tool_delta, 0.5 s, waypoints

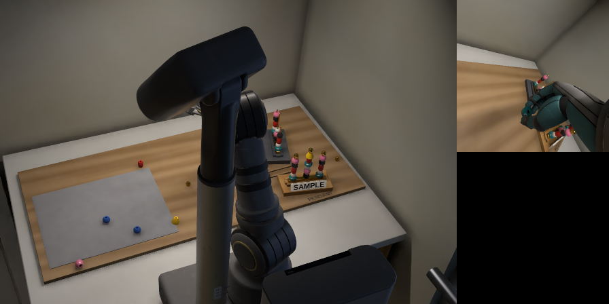R 54 1018 1184, 0 100 0, 60 0 80, 14, tips 12 26 105, 20 54 105, 5 52 105. Base. Camera 1160, 3 67 74, 100 -5 0

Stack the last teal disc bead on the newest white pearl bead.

R468643472500500539498t500501500i500498499m501500500 B500500500
